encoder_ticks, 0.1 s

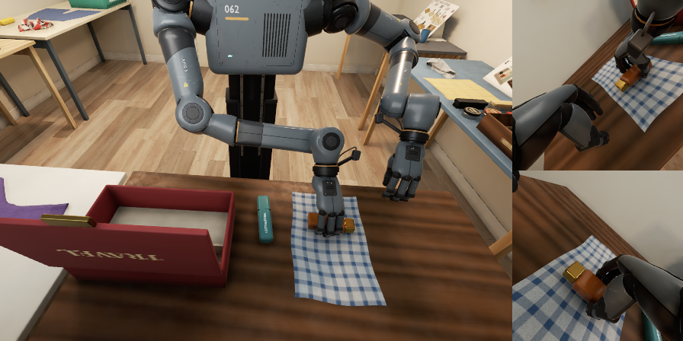R joints 42 0 -77 78 2 -83 90, 475 178 25, 1 1 -100, 100 -3 1, 42, tips 17 21 123, 27 81 125, 6 77 124, -15 75 121. L joints -31 69 0 131 49 -43 15, 418 355 90, -1 0 -100, -95 32 1, 32, tips 17 -23 124, 26 -71 125, 6 -71 125, -15 -71 121. Torso joints 755. Base. Camera 852 -60 582, -72 7 -69, 7 100 3
2526,2046,1167,2938,2075,1102,3074,42,17,21,123,27,81,125,6,77,124,-15,75,121,1692,2837,2053,3534,2608,1562,2218,32,17,-23,124,26,-71,125,6,-71,125,-15,-71,121,755,0,0,2048

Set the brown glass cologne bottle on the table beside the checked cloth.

2526,2046,1167,2938,2075,1102,3075,42,17,20,123,27,82,125,6,78,124,-15,76,121,1692,2837,2053,3534,2608,1562,2218,32,17,-22,124,26,-71,125,6,-70,124,-15,-71,121,755,0,0,2048
